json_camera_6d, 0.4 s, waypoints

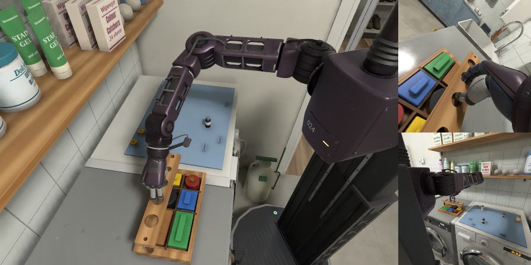R -113 173 721, -1 70 71, -17 70 -69, 24, tips 13 21 104, 20 57 105, 5 57 105, -8 36 47, -18 35 43. Base. Camera 1603, -1 -69 -72
{"arm": {"position": [-0.113, 0.173, 0.721], "rotation": [0.985, 0.127, -0.117, -0.173, 0.699, -0.694], "gripper": 0.024, "thumb": [0.013, 0.021, 0.104], "index": [0.020, 0.057, 0.105], "middle": [0.005, 0.057, 0.105], "ring": [-0.008, 0.036, 0.047], "little": [-0.018, 0.035, 0.043]}, "base": [0.000, 0.000, 0.000]}

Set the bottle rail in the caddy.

{"arm": {"position": [-0.114, 0.177, 0.726], "rotation": [0.986, 0.120, -0.113, -0.164, 0.699, -0.696], "gripper": 0.009, "thumb": [0.015, 0.042, 0.097], "index": [0.019, 0.047, 0.102], "middle": [0.005, 0.047, 0.101], "ring": [-0.008, 0.036, 0.047], "little": [-0.018, 0.035, 0.043]}, "base": [0.000, 0.000, 0.000]}
